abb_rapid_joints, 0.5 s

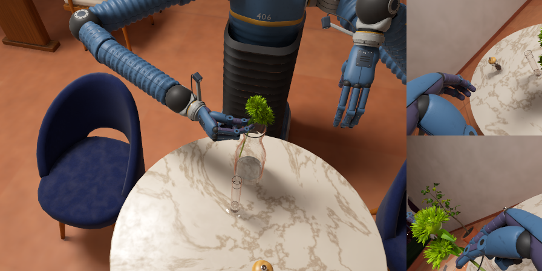R joints 96 46 -94 112 120 4 54, 715 53 267, -19 98 -5, 98 19 1, 1, tips 17 26 145, 15 45 143, 6 38 71, -10 36 58. L joints 82 44 -34 117 61 -115 48, 673 272 371, 0 0 -100, -100 0 0, 116, tips 15 27 139, 23 -111 142, 6 -111 142, -11 -112 137. Torso joints 232. Camera 1329 116 1003, -59 -19 -79, -27 96 -4
T_ROB_R: MoveAbsJ [96.2,46.1,-94.3,112.1,119.8,3.9,54.0], vmax, fine, tool0;
T_ROB_R: g_MoveTo 0.6;
T_ROB_R: Set_thumb [16.5,26.2,144.5];
T_ROB_R: Set_index [15.1,45.4,142.6];
T_ROB_R: Set_middle [6.2,38.2,70.6];
T_ROB_R: Set_ring [-9.6,35.8,58.1];
T_ROB_L: MoveAbsJ [81.8,43.6,-33.8,116.8,60.7,-115.0,47.7], vmax, fine, tool0;
T_ROB_L: g_MoveTo 116.2;
T_ROB_L: Set_thumb [15.1,26.8,138.8];
T_ROB_L: Set_index [23.1,-110.9,142.2];
T_ROB_L: Set_middle [6.0,-110.8,142.1];
T_ROB_L: Set_ring [-10.6,-111.5,137.5];
Set_torso [232.4];

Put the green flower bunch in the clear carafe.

T_ROB_R: g_MoveTo 20.8;
T_ROB_R: Set_thumb [15.3,11.8,143.7];
T_ROB_R: Set_index [15.3,65.4,141.7];
T_ROB_R: Set_middle [6.1,34.9,75.9];
T_ROB_R: Set_ring [-8.6,31.8,66.3];
